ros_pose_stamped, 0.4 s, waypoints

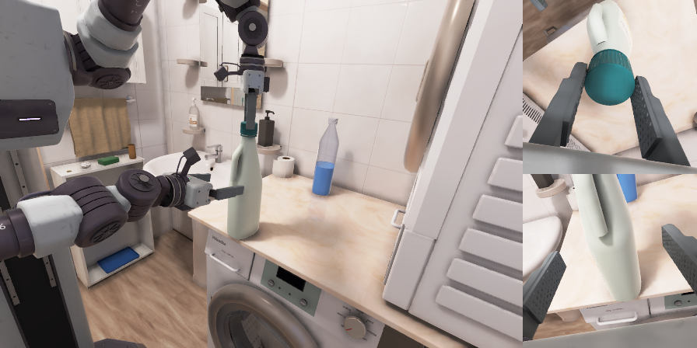R 341 340 1087, -2 98 -21, 100 2 0, 104. L 335 448 1221, 0 0 -100, -70 71 0, 45. Camera 735 -65 1332, -52 77 -35, 81 58 7
right_pose: {position: {x: 0.3411, y: 0.3404, z: 1.0866}, orientation: {x: -0.543, y: -0.555, z: -0.442, w: 0.449}}
right_gripper: {position: 0.1040}
left_pose: {position: {x: 0.3350, y: 0.4483, z: 1.2211}, orientation: {x: -0.381, y: 0.925, z: 0.000, w: 0.001}}
left_gripper: {position: 0.0454}

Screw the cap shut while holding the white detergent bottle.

right_pose: {position: {x: 0.3389, y: 0.3999, z: 1.0822}, orientation: {x: -0.543, y: -0.555, z: -0.442, w: 0.449}}
left_pose: {position: {x: 0.3342, y: 0.4487, z: 1.2217}, orientation: {x: -0.440, y: 0.898, z: 0.000, w: 0.002}}
left_gripper: {position: 0.0623}
